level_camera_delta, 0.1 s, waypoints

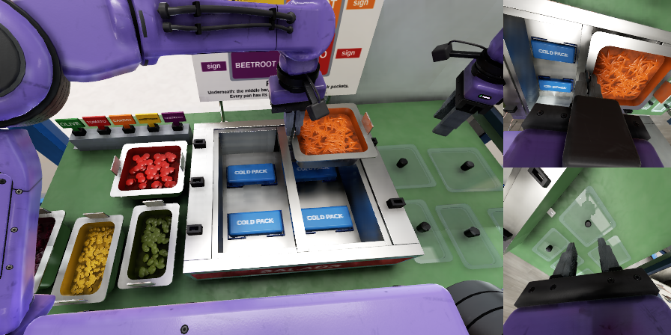R 426 386 360, 0 100 -1, 44 1 90, 40. L 89 386 345, 9 100 0, 99 -9 7, 7. Base. Head -4 58. Camera 1358, 0 85 53, 100 0 0

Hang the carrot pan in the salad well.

R500499500500499500500 L500505500500500499493 B501500500 E499495
